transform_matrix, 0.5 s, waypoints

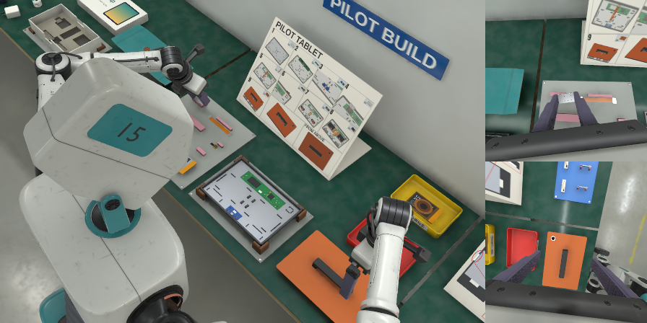R 502 -301 165, 0 0 -100, -99 -12 0, 128. L 553 457 58, 40 12 -91, 28 -96 0, 39. Base. Camera -70 -549 1313, 37 47 -80, 80 -60 3
right matrix: 0.116 -0.993 -0.002 0.502 -0.993 -0.116 -0.003 -0.301 0.003 0.002 -1.000 0.165; gripper: 0.128
left matrix: 0.873 0.284 0.397 0.553 0.258 -0.959 0.119 0.457 0.415 -0.002 -0.910 0.058; gripper: 0.039
base: 0.000 0.000 0.000

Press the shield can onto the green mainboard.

right matrix: 0.118 -0.993 -0.001 0.502 -0.993 -0.118 -0.005 -0.301 0.005 0.002 -1.000 0.165
left matrix: 0.955 0.205 0.216 0.533 0.202 -0.979 0.036 0.286 0.219 0.010 -0.976 0.077; gripper: 0.029
